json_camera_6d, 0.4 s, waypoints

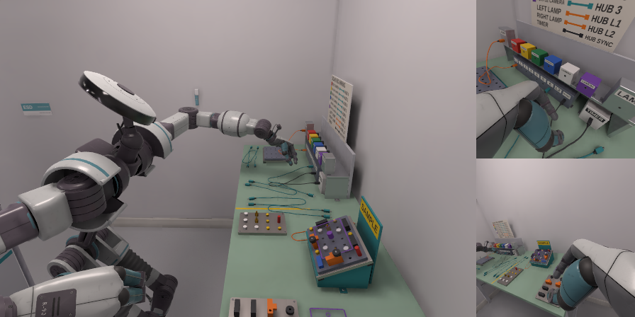R -194 216 472, 7 37 93, 98 -18 0, 13, tips 22 34 153, 23 81 155, 8 54 93. L 304 18 1566, 37 92 -16, -65 13 -75, 12, tips 21 -35 153, 23 -81 155, 8 -54 93. Base. Camera 786, -4 -92 -40
{"right": {"position": [-0.194, 0.216, 0.472], "rotation": [-0.164, -0.912, 0.375, 0.984, -0.179, -0.005], "gripper": 0.013, "thumb": [0.022, 0.034, 0.153], "index": [0.023, 0.081, 0.155], "middle": [0.008, 0.054, 0.093]}, "left": {"position": [0.304, 0.018, 1.566], "rotation": [0.664, -0.376, -0.646, -0.652, 0.131, -0.747], "gripper": 0.012, "thumb": [0.021, -0.035, 0.153], "index": [0.023, -0.081, 0.155], "middle": [0.008, -0.054, 0.093]}, "base": [0.000, 0.000, 0.000]}

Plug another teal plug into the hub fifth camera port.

{"right": {"position": [-0.194, 0.217, 0.472], "rotation": [-0.164, -0.912, 0.376, 0.984, -0.178, -0.004], "gripper": 0.013, "thumb": [0.022, 0.034, 0.153], "index": [0.023, 0.081, 0.155], "middle": [0.008, 0.054, 0.093]}, "left": {"position": [0.268, 0.016, 1.530], "rotation": [0.387, -0.255, -0.886, -0.917, -0.001, -0.400], "gripper": 0.012, "thumb": [0.021, -0.035, 0.153], "index": [0.023, -0.081, 0.155], "middle": [0.008, -0.054, 0.093]}, "base": [0.000, 0.000, 0.000]}
